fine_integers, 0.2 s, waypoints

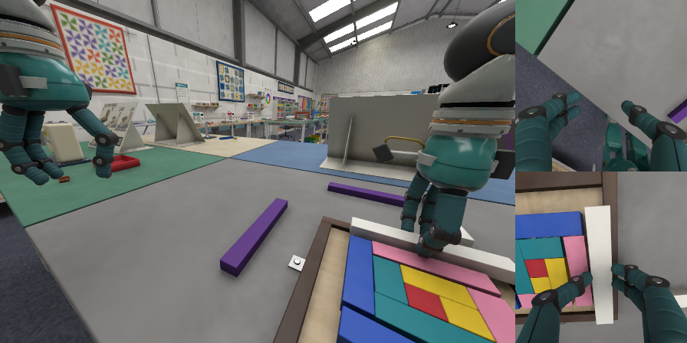R 430 -202 44, 0 0 -100, 91 -41 0, 24, tips 0 -20 146, 12 21 147, -12 21 147. L 415 317 131, 0 0 -100, 26 -96 0, 57, tips 0 38 145, 12 -36 147, -12 -37 147. Base. Camera 201 11 216, 94 11 -33, 11 -99 0
42992,-20204,4373,-26378,-17017,-44,2447,0,-2024,14555,1152,2122,14674,-1151,2145,14650,41536,31701,13139,31099,4165,66,5731,0,3778,14538,1151,-3635,14662,-1152,-3691,14664,0,0,0

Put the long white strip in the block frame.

42782,-20128,4373,-26382,-17010,-44,952,0,-931,14166,1151,1185,14392,-1152,1308,14455,41535,31700,13142,31098,4164,68,5786,0,3764,14556,1151,-3671,14666,-1152,-3727,14668,-13,3,-3
